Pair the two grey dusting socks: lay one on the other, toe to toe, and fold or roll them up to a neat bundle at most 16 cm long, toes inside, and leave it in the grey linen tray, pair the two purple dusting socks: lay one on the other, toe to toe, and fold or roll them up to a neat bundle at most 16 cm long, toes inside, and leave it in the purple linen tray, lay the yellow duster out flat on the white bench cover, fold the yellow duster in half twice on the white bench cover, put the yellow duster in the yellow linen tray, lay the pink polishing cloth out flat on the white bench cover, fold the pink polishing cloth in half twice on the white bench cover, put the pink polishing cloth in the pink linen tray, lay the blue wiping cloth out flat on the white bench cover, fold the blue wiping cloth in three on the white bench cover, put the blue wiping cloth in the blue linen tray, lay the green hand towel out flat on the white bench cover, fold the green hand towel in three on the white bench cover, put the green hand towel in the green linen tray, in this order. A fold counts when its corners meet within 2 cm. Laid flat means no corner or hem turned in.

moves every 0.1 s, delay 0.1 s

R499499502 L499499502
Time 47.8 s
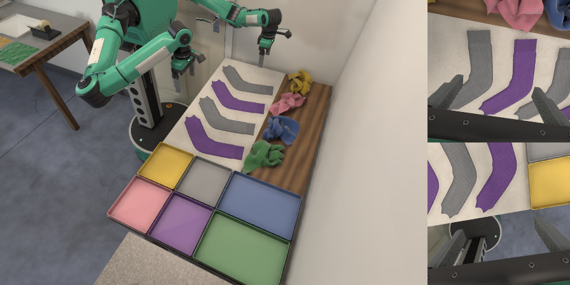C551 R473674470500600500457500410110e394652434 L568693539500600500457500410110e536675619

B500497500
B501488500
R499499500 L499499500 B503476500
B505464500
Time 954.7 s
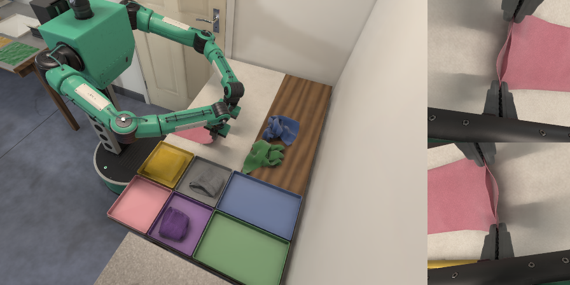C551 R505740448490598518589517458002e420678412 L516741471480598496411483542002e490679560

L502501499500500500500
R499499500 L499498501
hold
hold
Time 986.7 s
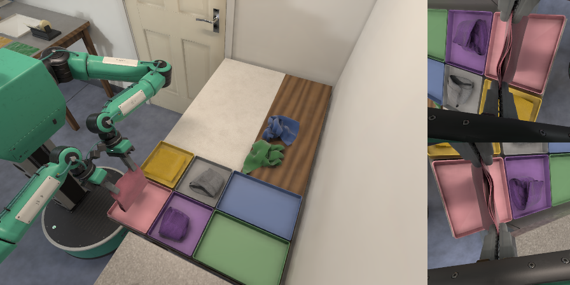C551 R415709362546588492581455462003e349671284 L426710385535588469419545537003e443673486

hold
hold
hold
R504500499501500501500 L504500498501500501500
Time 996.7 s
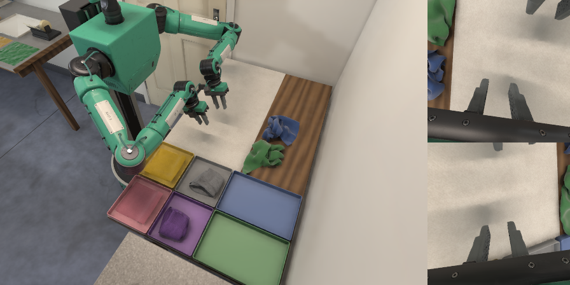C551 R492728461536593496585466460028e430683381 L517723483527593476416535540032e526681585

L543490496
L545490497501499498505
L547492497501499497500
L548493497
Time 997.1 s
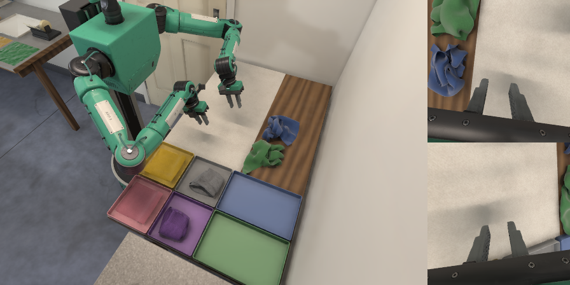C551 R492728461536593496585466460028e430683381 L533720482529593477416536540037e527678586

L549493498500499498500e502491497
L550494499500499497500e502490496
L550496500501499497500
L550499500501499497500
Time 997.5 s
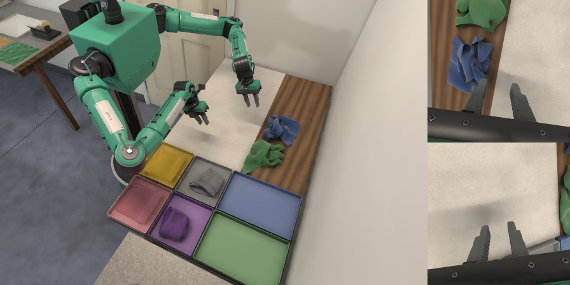C551 R492728461536593496585466460028e430682381 L555718481532592479417539539037e528674586

L550500501501499497504
L548501503
L544501503500499498500
L540503504500499498500
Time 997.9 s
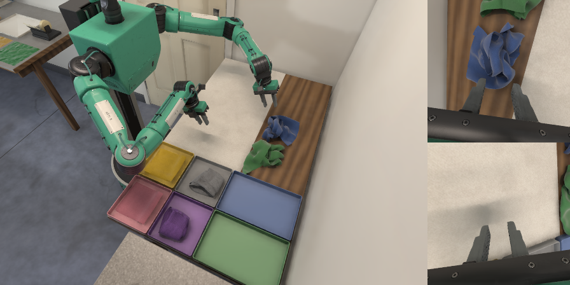C551 R492728461536593496585466460028e430682381 L576719482535592480417540539041e528673582

L537503504501499497500
L533503505
L529503504
L523503503500500498500
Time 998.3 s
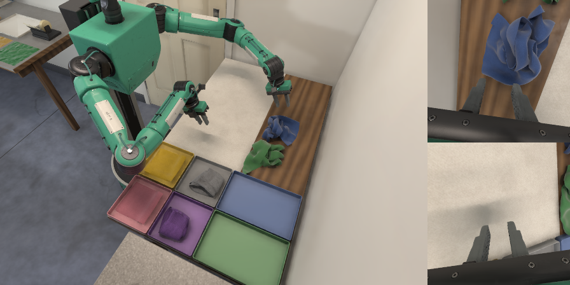C551 R492728461536593496585466460028e430682381 L591720483537591482418541539041e529673577

L513502501
hold
hold
hold
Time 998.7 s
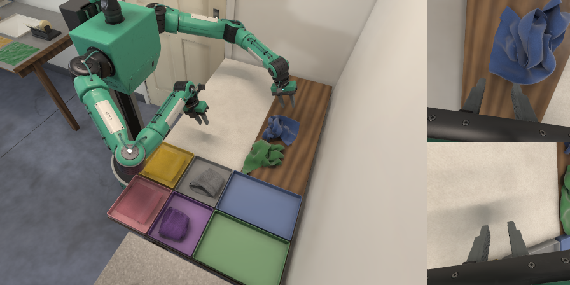C551 R492728461536593496585466460028e430682381 L596721484538590482418543539041e529673575

hold
hold
L498498500
hold
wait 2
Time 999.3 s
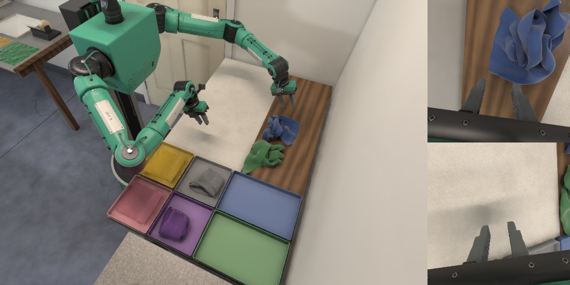C551 R492728461536593496585466460028e430682381 L596721484539590482418543539041e529673575

L494500494501500502505
L489502486502500503504e500498483
L482503479502500504500e500498477
L478503475502500505500e499499474
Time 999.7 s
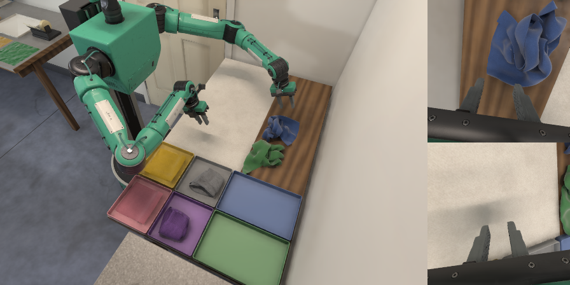C551 R492728461536593496585466460028e430683381 L594722481536592483417540539046e529673572

L476503472503500506500
L476505471503500506503
L476504470503500506500
L477505473502500505500
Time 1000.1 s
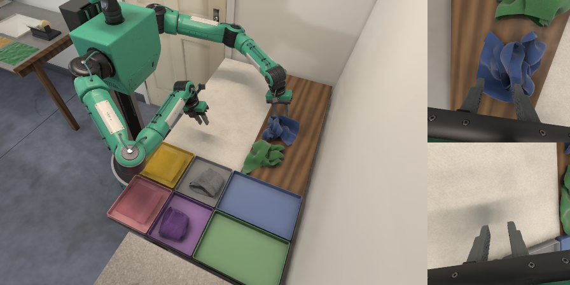C551 R492728461536593496585466460028e430683381 L584724468528595487414531541048e527673558

L480504478502500504500
L486503484502500503500
L492501491501500502500
L496500497500500501505
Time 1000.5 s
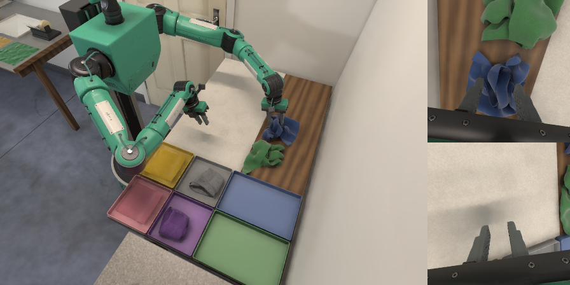C551 R492728461536593496585466460028e430683381 L577726460523597490413525542048e526673551

hold
hold
L499498501500500500497
hold
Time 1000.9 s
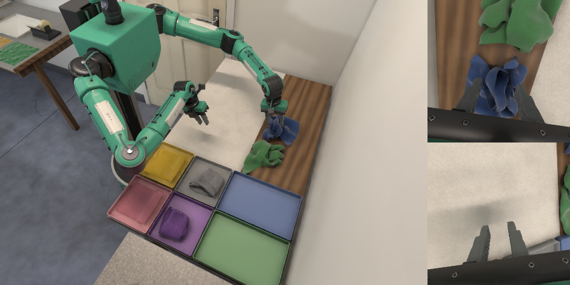C551 R492728461536593496585466460028e430683381 L577726459522597490412524542053e525673550

hold
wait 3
L500499502
hold
hold
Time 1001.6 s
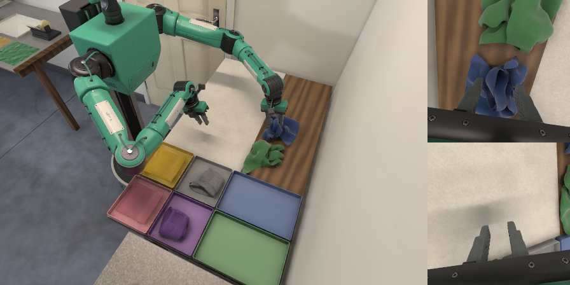C551 R492728461536593496585466460028e430683381 L577726459522597490412524542050e526673550

hold
L500504502500500500504
L502510503500500500508
L504517504
L504519504
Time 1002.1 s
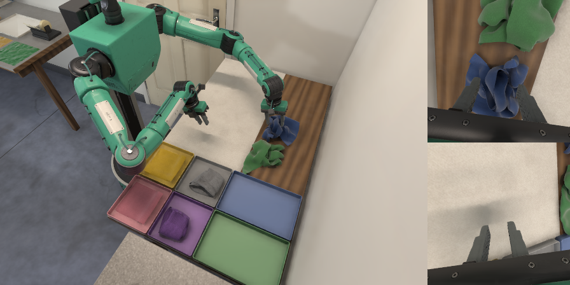C551 R492728461536593496585466460028e430683381 L577728460522597490412524542058e525674550

L504522504
L504523504
L504523503e496508494
L503522501
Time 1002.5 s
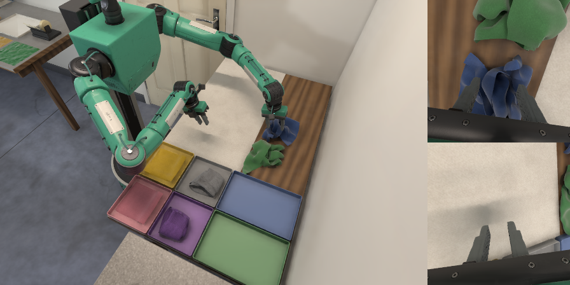C551 R492728461536593496585466460028e430683381 L580738461522597490412524542058e524679549

L501517500
L500513500
L500506501
hold
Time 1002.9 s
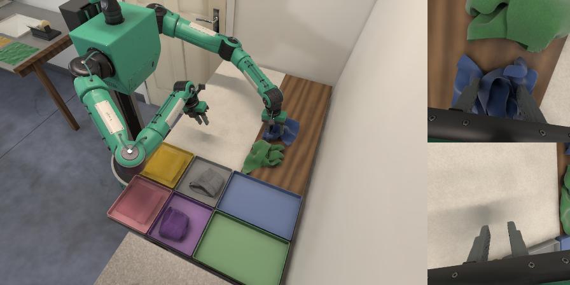C551 R492728461536593496585466460028e430683381 L581746461522597490412524542058e523682547

L499499501
L499499501500500500490
L499499501500500500490
L499499501500500499490
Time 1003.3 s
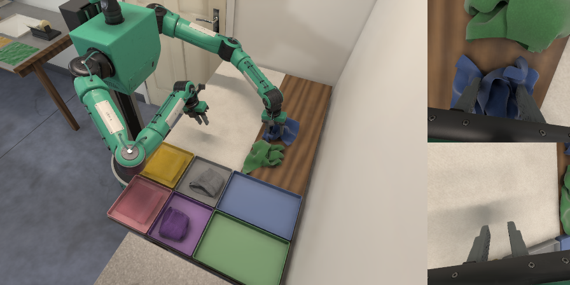C551 R492728461536593496585466460028e430683381 L581746461522597490412524542048e523682547

L499499501500500499490
hold
hold
L499499500499500500490
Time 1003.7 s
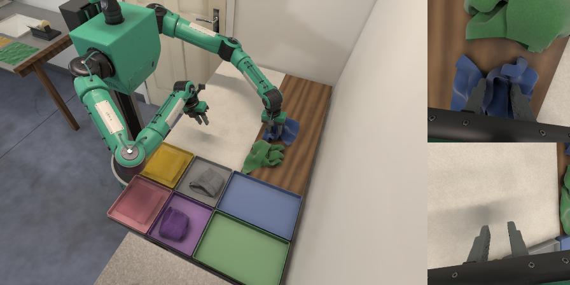C551 R492728461536593496585466460028e430683381 L581746461522597490412525542038e523682548

L499499500499500500490
L499499501500500500490
L499498501500500500492
hold
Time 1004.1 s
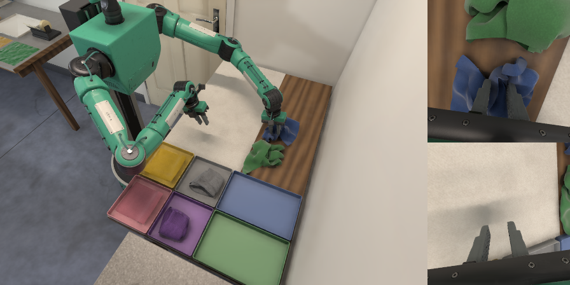C551 R492728461536593496585466460028e430683381 L581746461522597490412525542020e523682548

hold
L499499501500500500490
L499499501500500500490
L499499501500500500495
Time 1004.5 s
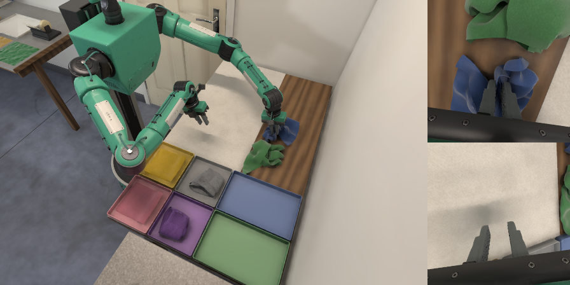C551 R492728461536593496585466460028e430683381 L581746461522597489412525541011e523682548

L499499501500500500495
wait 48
L499491502
L499483503500500499500
L499476504499500498500
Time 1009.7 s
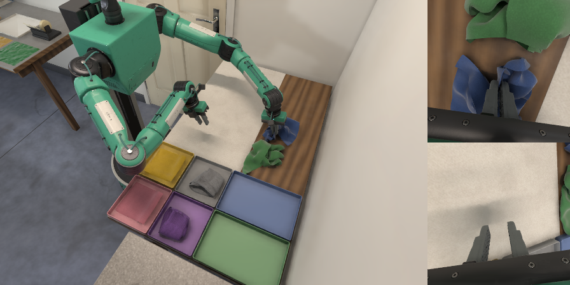C551 R492728461536593496585466460028e430683381 L581745461522597490412524542004e523682548

L498474505499500498500
L499470506499500498500
L498468505499500498500
L497464505499500498500e505484509
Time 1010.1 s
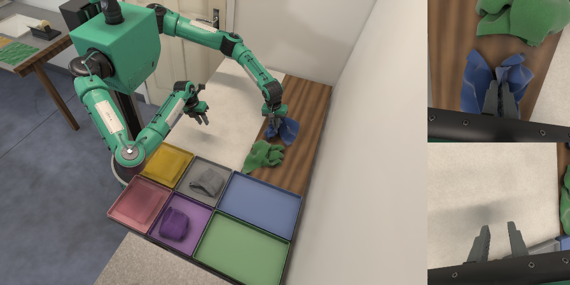C551 R492728461536593496585466460028e430683381 L581735463525596488413527541004e525678553

L496462506499500498500e505482510
L494460508499500497500e505483513
L493458509498500496500e505484515
L490456510498500496500e504483517
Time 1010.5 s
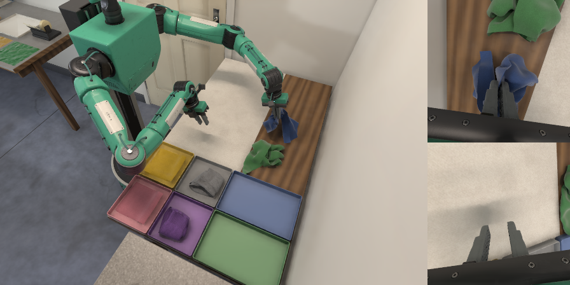C551 R492728461536593496585466460028e430683381 L579720465528595487414531541004e528671559

L488454511498500496500e504482516
L485453512498500495500e503482517
L483454512497500495500e502483518
L481452511497500495500
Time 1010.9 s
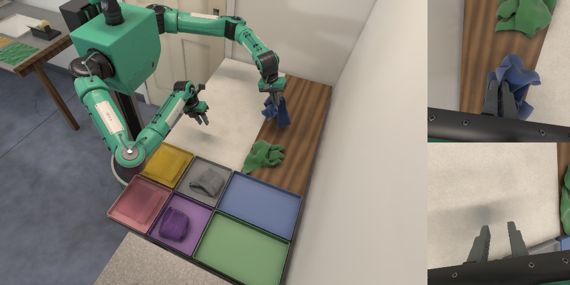C551 R492728461536593496585466460028e430683381 L575701470535592484417538540004e530663567

L479455512498500495500
L478454511498500495500
L477456510498500496500
L475458510498500496500
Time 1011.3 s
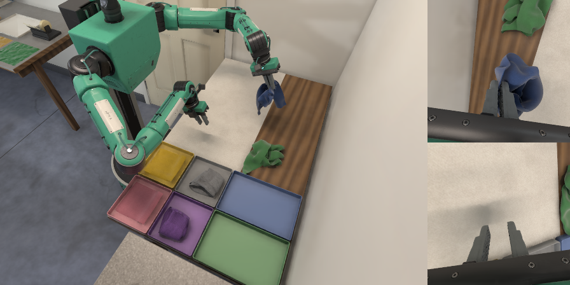C551 R492728461536593496585466460028e429682381 L565680475542588480420547538004e530654576

L473460510499500497500e499480506
L473462509499500497500e498479505
L474464509499500497500
L475466508499500498500
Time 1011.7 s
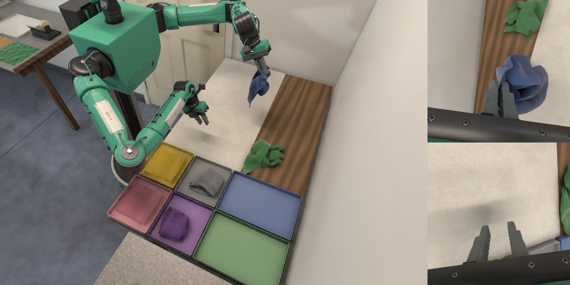C551 R492728461536593496585466460028e430683381 L556666478546586478422551537004e530648578

L475468508499500498500
L477473507499500498500
L478475507499500498500
L481478506499500498500
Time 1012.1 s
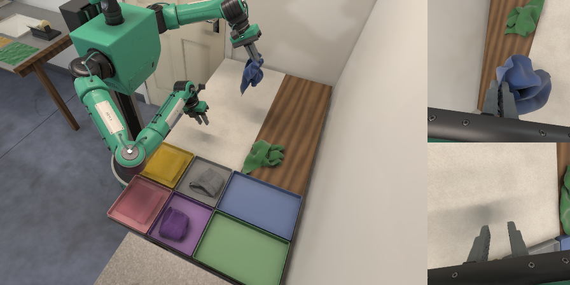C551 R492728461536593496585466460028e430683381 L546652481549584476424555536004e529641580

L482480505e497482503
L484482505500500499500e495477505
L486485504500500499500e496481504
L492492503500500499500
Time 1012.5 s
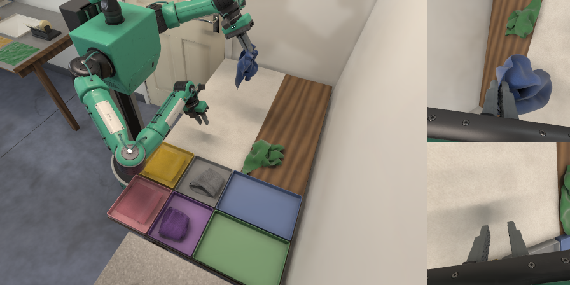C551 R492728461536593496585466460028e430683381 L539644483551582476426557535004e527634581

L497497501
hold
hold
hold
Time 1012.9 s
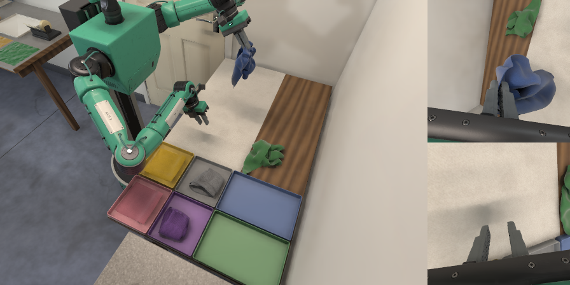C551 R492728461536593496585466460028e430683381 L537642484552582476426557535004e527631582

hold
hold
hold
hold
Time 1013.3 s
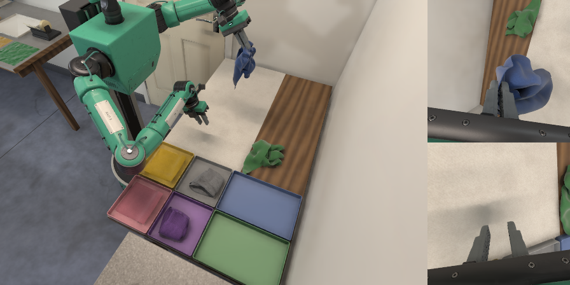C551 R492728461536593496585466460028e430683381 L537642484552582476426557535004e527631582

hold
hold
hold
hold
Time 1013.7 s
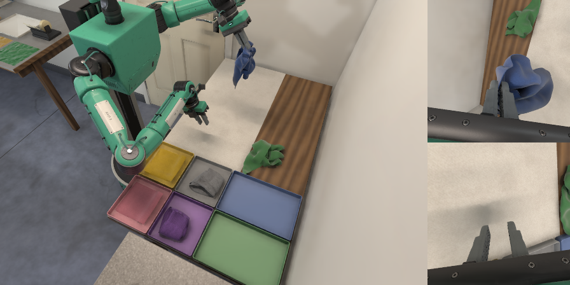C551 R492728461536593496585466460028e430683381 L537642484552582476426557535004e527631582

hold
hold
hold
hold
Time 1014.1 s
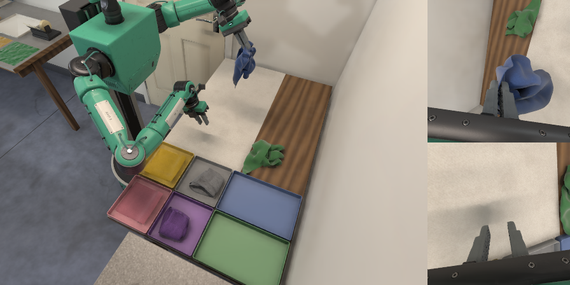C551 R492728461536593496585466460028e430683381 L537642484552582476426557535004e527631582

hold
hold
hold
hold
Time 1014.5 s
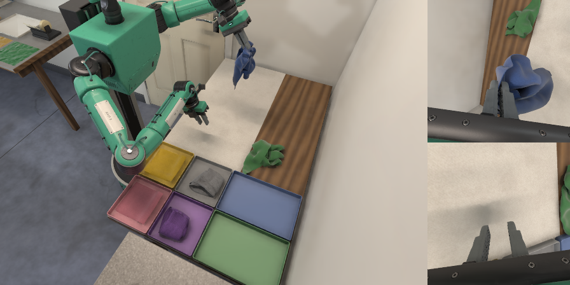C551 R492728461536593496585466460028e430683381 L537642484552582476426557535004e527631582

hold
hold
hold
hold
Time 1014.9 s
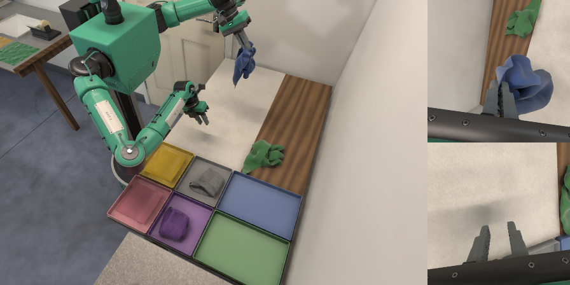C551 R492728461536593496585466460028e430683381 L537642484552582476426557535004e527631582

hold
hold
hold
R501496501504500498504
R502493502508500496503
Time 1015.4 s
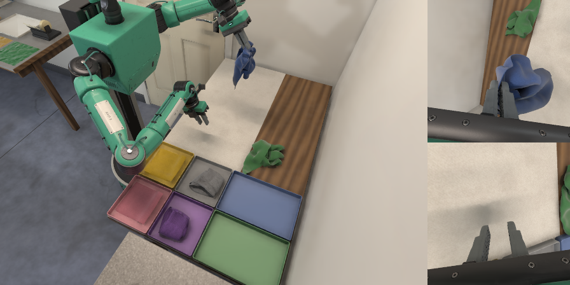C551 R492728461536593496585466460028e430683381 L537642484552582476426557535004e527631582

R503490502511500496500
R503489502512500495500
R504489503512501495500
R504489504513500495503
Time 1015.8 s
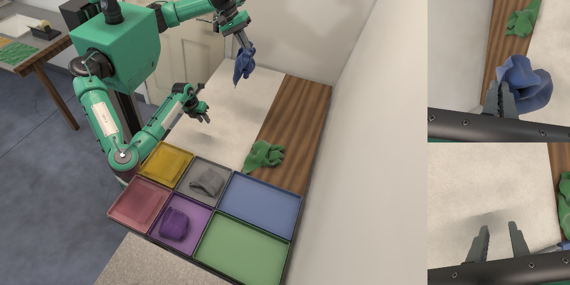C551 R493724462541591509583467455031e423684378 L537642484552582476426557535004e527631582

R505488504514500494500
R505488503514500494504
R506486504514501494500
R507486504515501494500
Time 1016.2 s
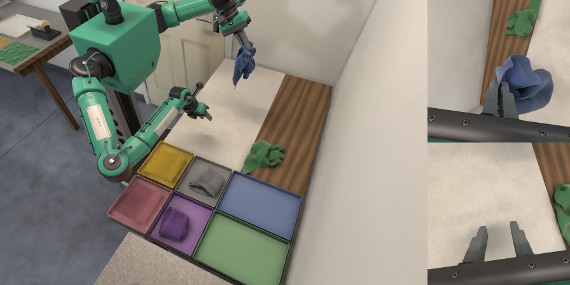C551 R495720463548584526581470449036e415686375 L537642484552582476426557535004e527631582

R507486504516500493500
R506486504516500493503
R506486504515500493500
R507486504516500494500
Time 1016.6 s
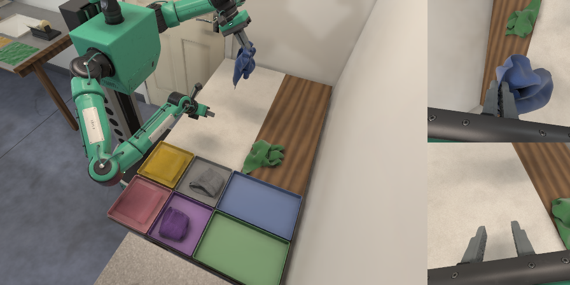C551 R499713465556570545577476441039e406690372 L537642484552582476426557535004e527631582

R508487505516500494500
R508486505516501493504
R507486505515501493500
R507486505515500493500
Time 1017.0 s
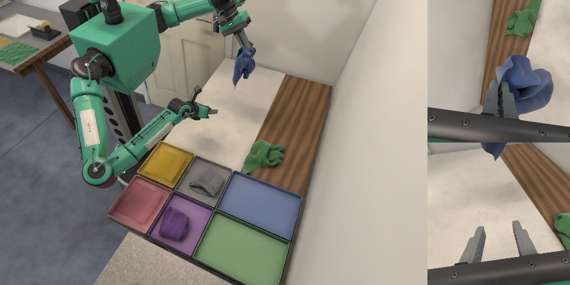C551 R502708467562552559575483436043e401695372 L537642484552582476426557535004e527631582

R508487506515500494500
R508489506514500494503
R508490506514500494500e498508503
R507489506514500494500
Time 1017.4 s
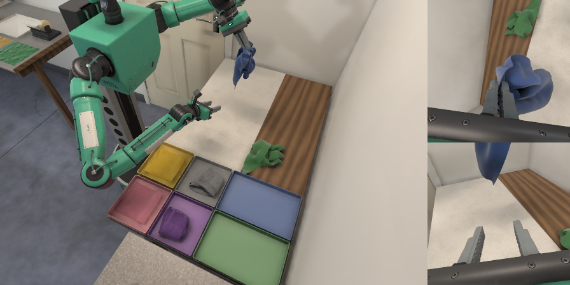C551 R506703469565534568574490433046e398698374 L537642484552582476426557535004e527631582

R507490505513501495500
R507491505512501495504
R507492505511500495500
R506493504509500496500
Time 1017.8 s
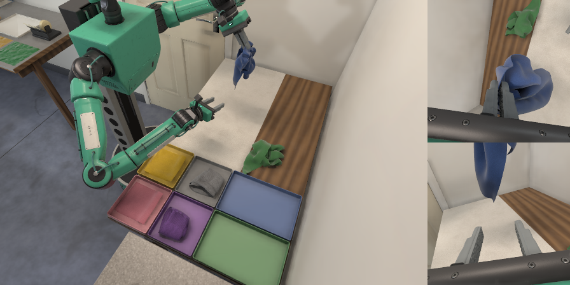C551 R509700471568516572573498432050e399703376 L537642484552582476426557535004e527631582

R503496502506500497500
R500498502
hold
hold
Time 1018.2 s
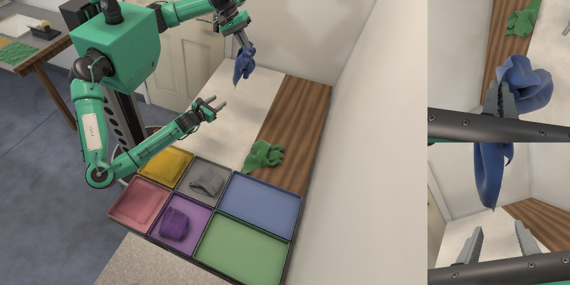C551 R511698471568508573573500432050e398705377 L537642484552582476426557535004e527631582

hold
hold
R499498502
hold
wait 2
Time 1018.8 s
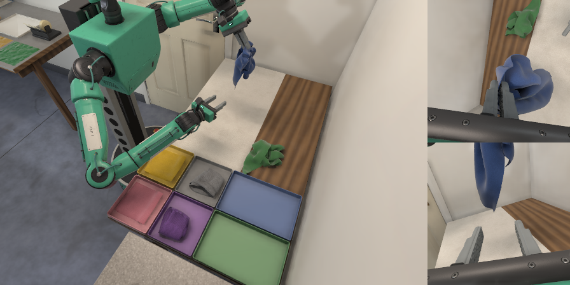C551 R511698471568508573573500432050e399705377 L537642484552582476426557535004e527631582

R503499506501496500500
R508500511503492499500
R513500514504489498500
R515500515505487497500 L500499501
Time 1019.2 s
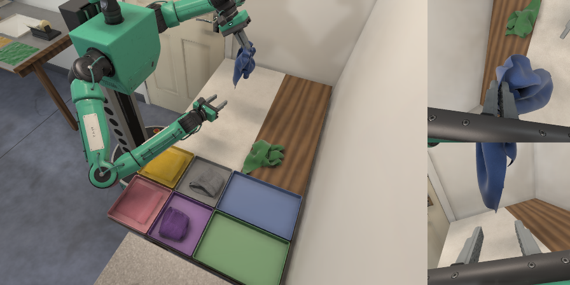C551 R513698473564507577577501436050e401709380 L537642484552582476426557535004e527631582

R515499515505486497500e525528532
R515499515505486497500e527520530
R515498515505486497500e530516530
R514498515506486497500e531512530
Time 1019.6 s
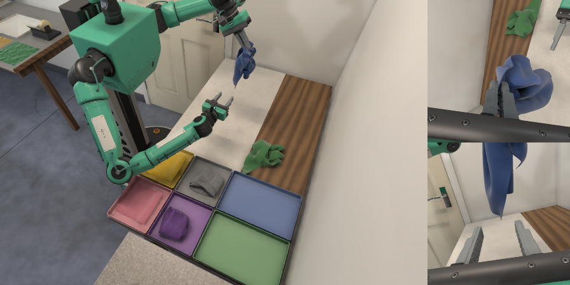C551 R520698480545497589589502455050e413722396 L537642484552582476426557535004e527631581

R514498514505486497500
R513498513505487497500
R512499512505488498500
R511499511504490498500
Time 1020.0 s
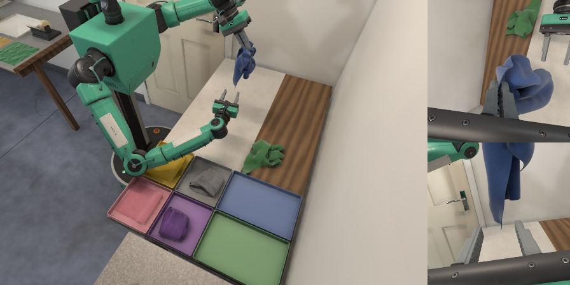C551 R526698485527488596596501473050e426724407 L537642484552582476426557535004e527631581

R508498514502494499500
R504498518
R502497523
R501497525
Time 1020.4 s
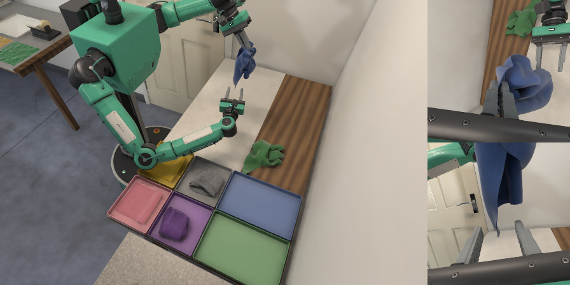C551 R529698492519486597598500481050e431724413 L537642484552582476426557535004e527631582

R501496524e509498509
R501496519
R500497511
hold
